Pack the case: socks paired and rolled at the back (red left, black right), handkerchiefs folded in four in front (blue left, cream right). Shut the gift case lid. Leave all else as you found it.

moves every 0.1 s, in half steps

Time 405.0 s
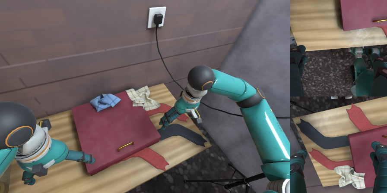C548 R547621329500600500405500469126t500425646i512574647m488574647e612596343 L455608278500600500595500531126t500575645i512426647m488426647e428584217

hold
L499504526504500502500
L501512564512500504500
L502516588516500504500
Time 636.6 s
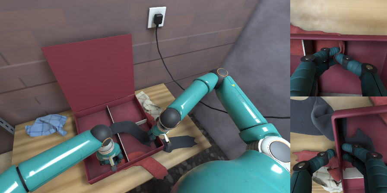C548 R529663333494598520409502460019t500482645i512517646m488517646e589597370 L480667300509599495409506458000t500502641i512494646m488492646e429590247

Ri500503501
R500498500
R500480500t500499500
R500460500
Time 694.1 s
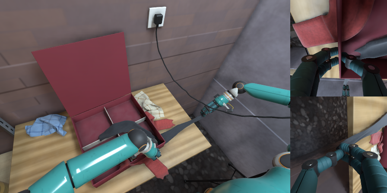C548 R605668373440576474430435470000t500501640i512510648m488510647e689601337 L526663313538590521453500588000t500511645i512495645m488497645e449597252

R486496498e496494504
R462492487e490498510
R450490483
R446490479i500472484
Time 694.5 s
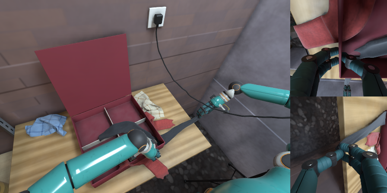C548 R596667370441577475430436470000t500501640i512510647m488509647e687601339 L526663312537591520453500588000t500510645i512495645m488497645e449597252

R444486479
R445486473500502498500
R457486461502504490500
R473486449504508482500
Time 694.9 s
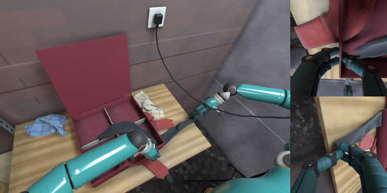C548 R587665363445580477426440471000t500501640i512509647m488509647e684603342 L525663312537591520453500588000t500510645i512495645m488497645e449596252

R483488442506510478500
R487490442506510478500
R485490446506510478500
R485492448506510478500
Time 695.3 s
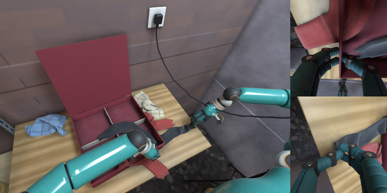C548 R584663352455588484416453474000t500501640i512509647m488509647e682601344 L525663312537591520453500588000t500510645i512495645m488497645e449596252

R483506454507512476500e461504529
R483520462505514472500
R483526464507514470500
R487526466507514472500t500519487i500474485m500473485
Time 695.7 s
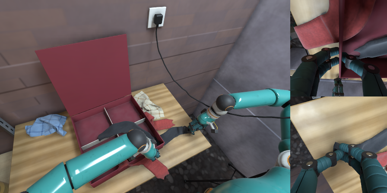C548 R581667342475597494405475481000t500501640i512509647m488509647e671603352 L525663312537591520453500588000t500510645i512495645m488497645e449596252

R492516480504508484500t500510493i500482490m500482490
Rt500491502i500500497m500500497
Rt500477505i500513499m500512499
Rt500474506i500515500m500515500
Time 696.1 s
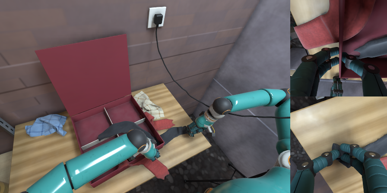C548 R580668341480598495404479483009t500488643i512514646m488514645e666605355 L525663312537591520453500588000t500510645i512495645m488497645e449596251

Rt500479504i500514501m500514501
Rt500492502i500506501m500506501
Rt500499500
R500498500t500497500i500505500m500505500
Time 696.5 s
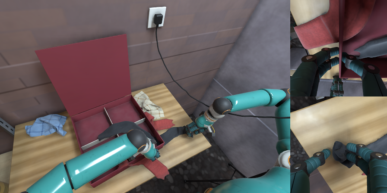C548 R580668341480598495404479483032t500475646i512524647m488524647e666605354 L525663312537591520453500588000t500510645i512495645m488497645e449596251

R502492500
R500480502500498500500m500504500
R480458498500488500500t500497500i500503500m500503500
R458440491502476500500t500496500i500503500m500503500
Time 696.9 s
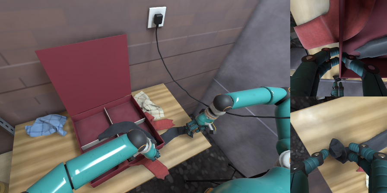C548 R577661340480598494405479477041t500471646i512529647m488528646e664603355 L525663312537591520453500588000t500510645i512495645m488497645e449596251

R446432489502470500500i500503500m500503500
R448438489502472500500
R470462493500484500500
hold
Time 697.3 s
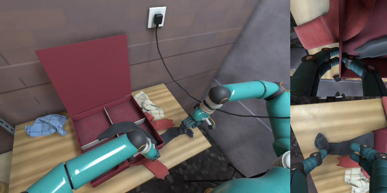C548 R569651339481598492410479462046t500468646i512531647m488531646e653601359 L525663312537591520453500588000t500510645i512495645m488497645e449596252

hold
R500500500
R496502502
R480506516502502496500e476496507
